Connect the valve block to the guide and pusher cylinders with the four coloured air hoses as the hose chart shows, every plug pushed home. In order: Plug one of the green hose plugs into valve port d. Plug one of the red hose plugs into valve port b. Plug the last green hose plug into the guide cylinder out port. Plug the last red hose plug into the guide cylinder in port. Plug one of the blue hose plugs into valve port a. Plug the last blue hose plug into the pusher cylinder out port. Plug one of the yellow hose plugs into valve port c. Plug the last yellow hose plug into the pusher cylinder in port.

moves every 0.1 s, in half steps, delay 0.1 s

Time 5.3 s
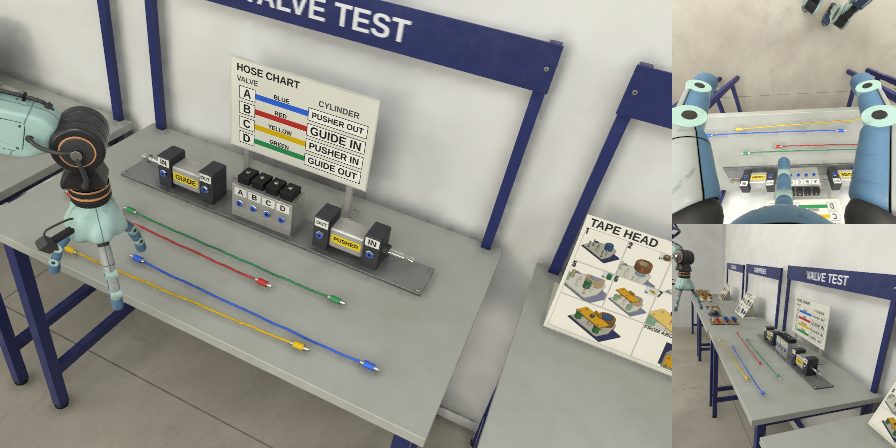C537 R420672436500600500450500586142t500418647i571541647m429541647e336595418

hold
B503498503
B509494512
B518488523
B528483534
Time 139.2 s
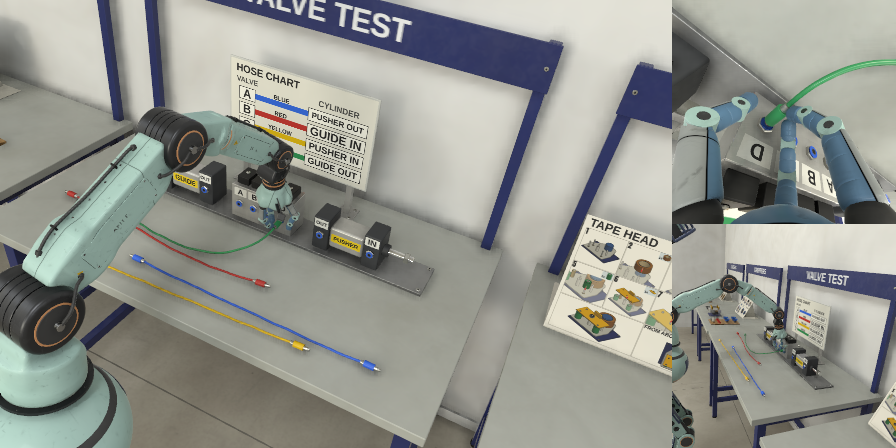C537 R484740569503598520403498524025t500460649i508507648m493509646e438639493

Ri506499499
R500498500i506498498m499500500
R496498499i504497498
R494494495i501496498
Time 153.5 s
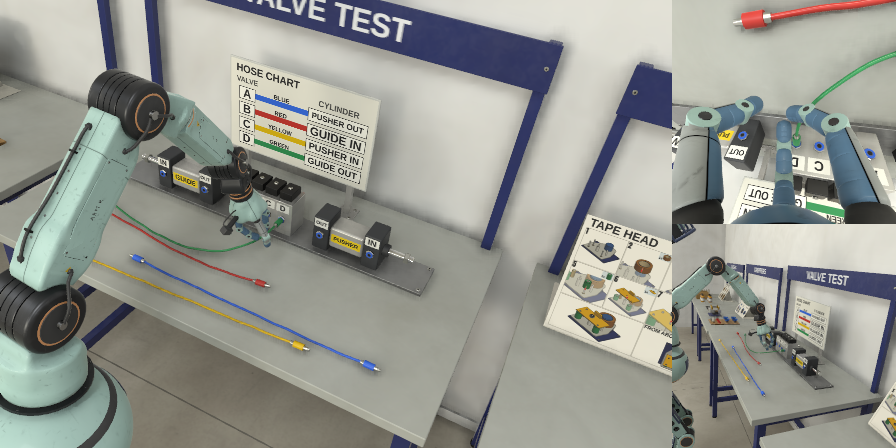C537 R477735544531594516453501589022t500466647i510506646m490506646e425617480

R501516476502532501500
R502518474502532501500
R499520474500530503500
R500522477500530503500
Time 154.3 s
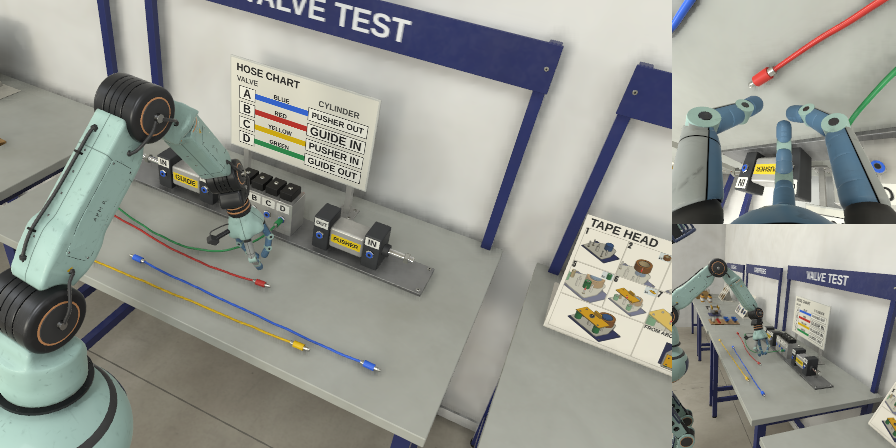C537 R477743533533595502500498600022t500466647i510506646m490506646e427620482

R502526481499526502500
R502520484502522501500
R501516488502516501500
R500510493500512500500
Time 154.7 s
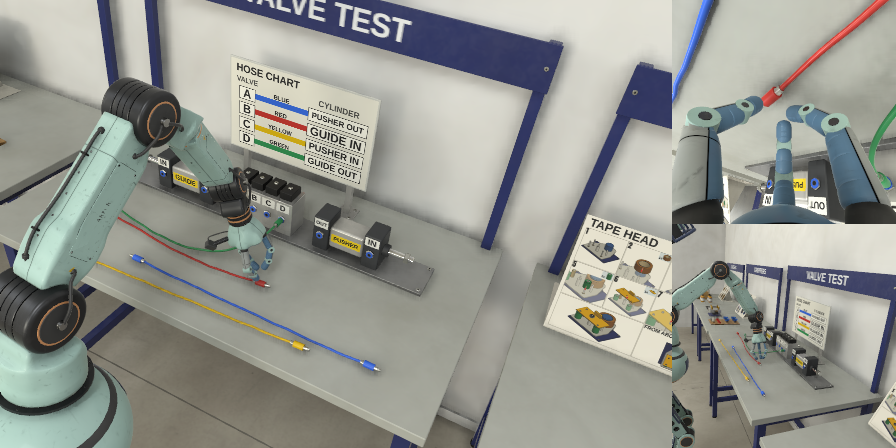C537 R478748529531595496519498598022t500466647i510506646m490506646e429622484

R501506496
hold
hold
hold
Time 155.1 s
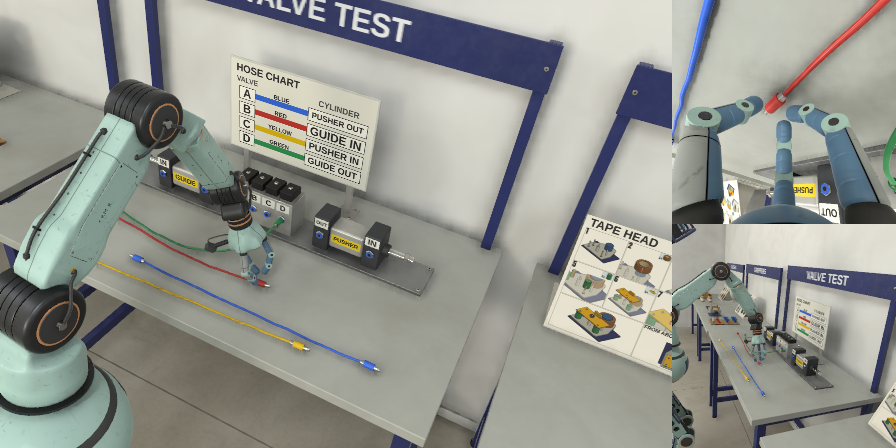C537 R478750528531595495523498597022t500466647i510506646m490506646e429623485

Rt500502500i497498500m503498500
hold
Rm503498500
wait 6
R500502500
R500506500
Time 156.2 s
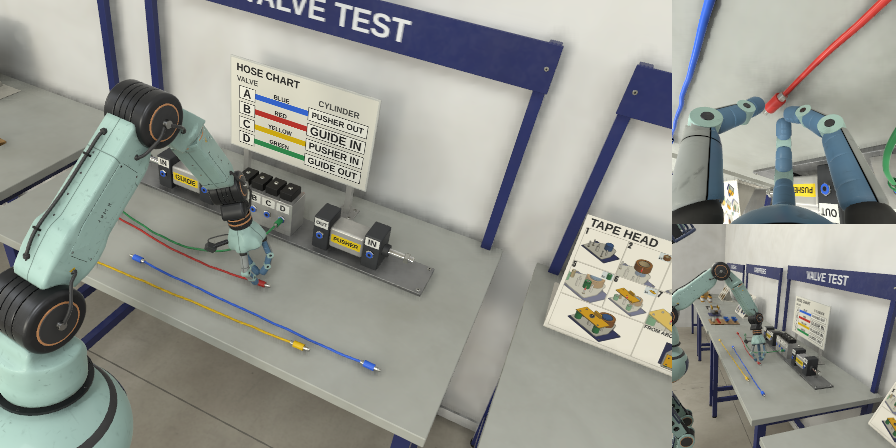C537 R478750528531595495522498597017t500468647i508504646m492504647e429623485

R500512500
R500514500
R500514500
R499514502
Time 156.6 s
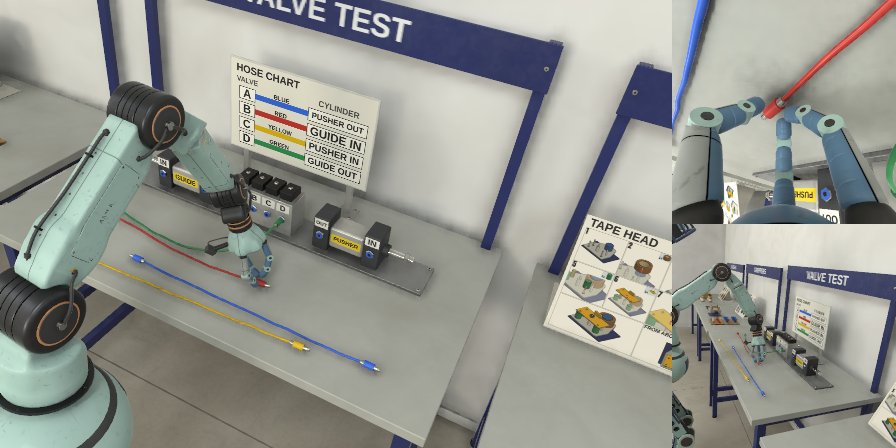C537 R478752528531595495522498597017t500468647i508504646m492504647e430625486

R499510502
R498506499
R498504499
hold
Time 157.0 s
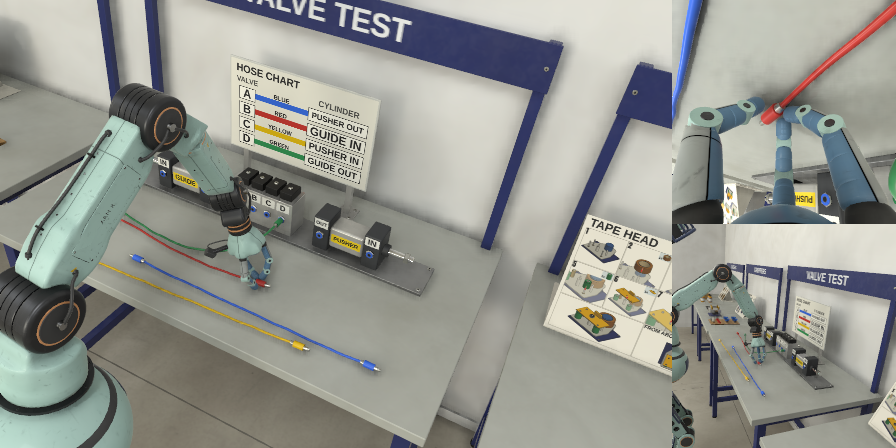C537 R478754528531595495522498597017t500468647i508504646m492504647e430625487

hold
hold
hold
Rt500511502i496498498m504498498
hold
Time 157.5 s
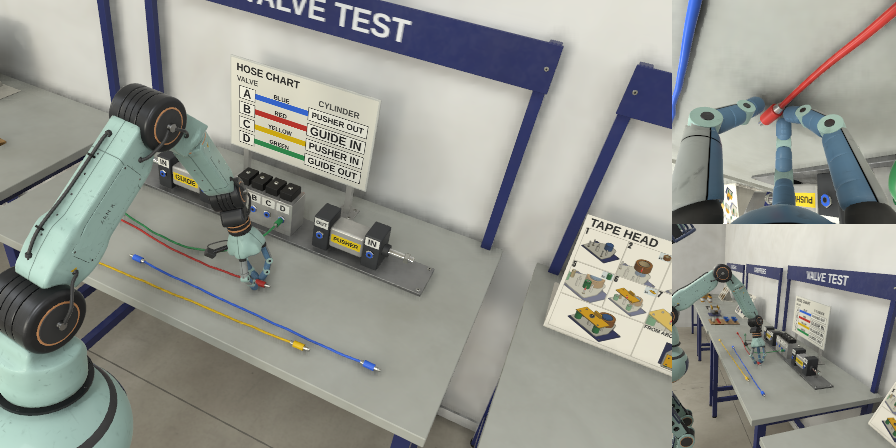C537 R478754528531595495522498597016t500468647i507504646m493504646e430626487

Rt500513501
Rt500516497i497499498m503499498
Rt500517496
Rt500519494
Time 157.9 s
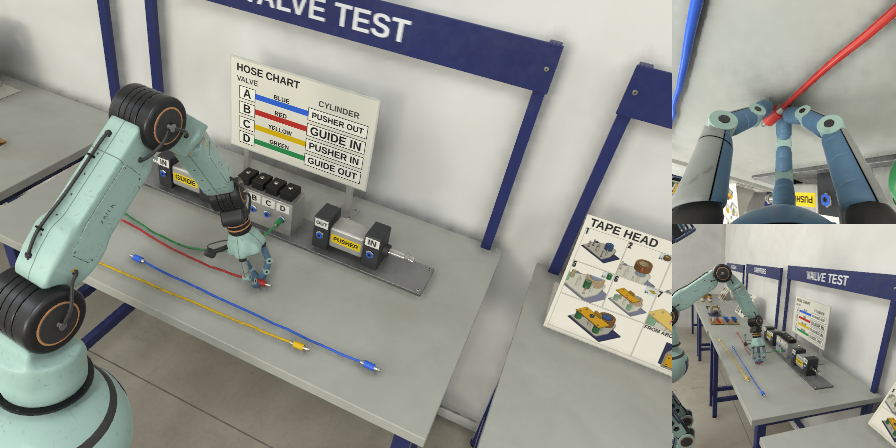C537 R478754528531595495522498597008t500480649i507505646m493505646e430625487

Rt500521492i496494497m506493496
Rt500524489i493489494m508488493
Rt500526485i491484491m509483490
Rt500526484i491481490m509480490
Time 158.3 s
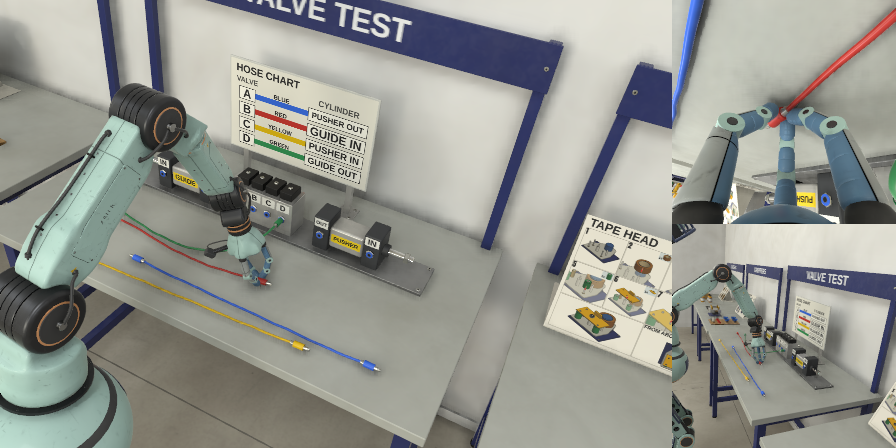C537 R478754528531595495522498597008t500485649i507508647m494509647e430625487

Ri491481490
Rt500527483
R500500500
R500494500
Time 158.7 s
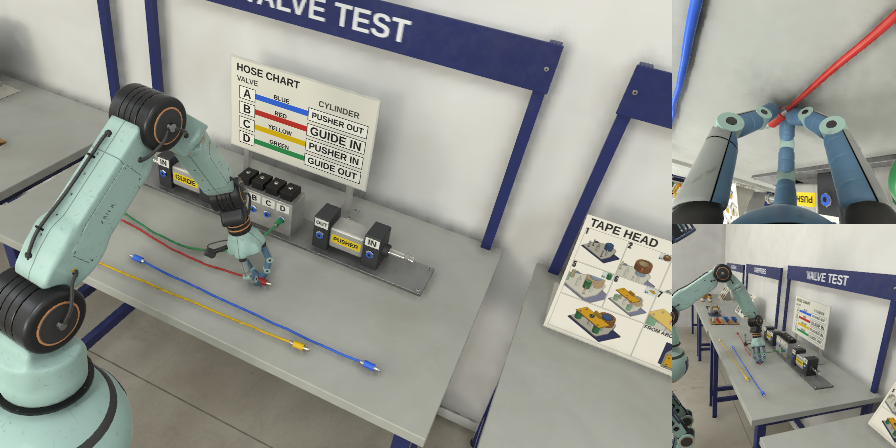C537 R478754528531595495522498597008t500485648i506508646m493508647e430625487

R499484502
R497472500
R496464502500498500500
R495460506500494500500
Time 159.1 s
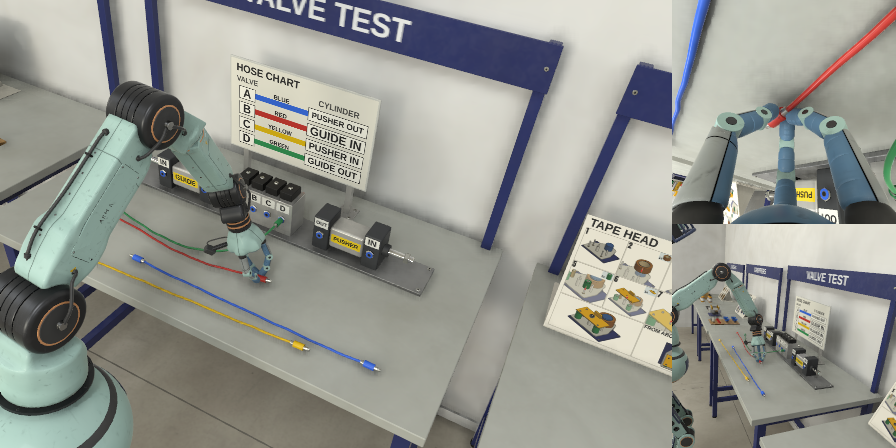C537 R477750528531595495522498597007t500485648i506508646m493508647e428622484

R492460511500490500500
R489460514500482500500
R488462519500476500500
R490468517500478500500
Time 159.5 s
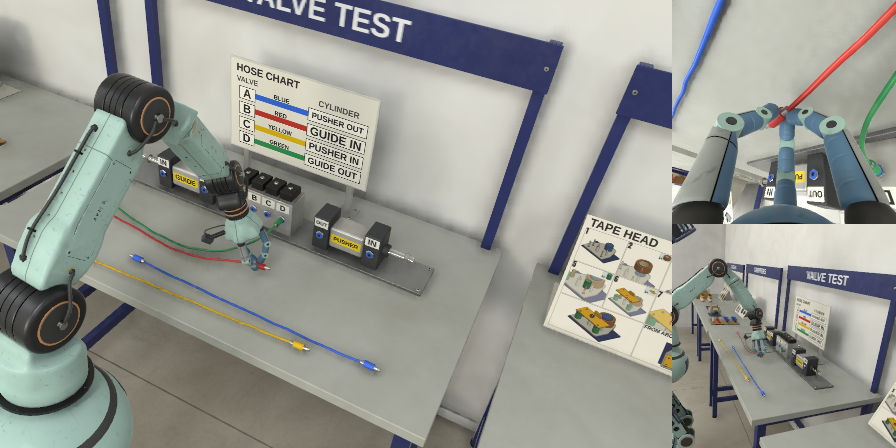C537 R475741531532595498512498599007t500485648i506508646m493508647e425617481

R492476514500480500500
R494484511500484500500
R496490509500488500500
hold
